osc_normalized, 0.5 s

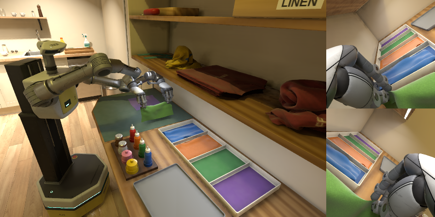R 638 -10 141, 21 -29 -93, 55 -76 36, 0, tips 18 45 133, 25 59 135, 7 58 134, -11 47 60. L 810 86 139, 22 -29 -93, -57 74 -37, 0, tips 18 -47 134, 27 -60 137, 6 -51 133, -11 -47 61. Base. Camera 796 -1111 699, -2 89 -46, 100 3 2

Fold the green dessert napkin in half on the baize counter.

[-0.121, 0.216, -0.093, 0.100, 0.071, -0.002, 1.00, 0.000, 0.000, 0.000, 0.000, 0.000, 0.000, 0.000, 0.000, 0.000, 0.000, 0.000, 0.000, -0.117, 0.201, -0.089, 0.097, 0.078, 0.006, 1.00, 0.000, 0.000, 0.000, 0.000, 0.000, 0.000, 0.000, 0.000, 0.000, 0.000, 0.000, 0.000, 0.000, 0.000, 0.000]
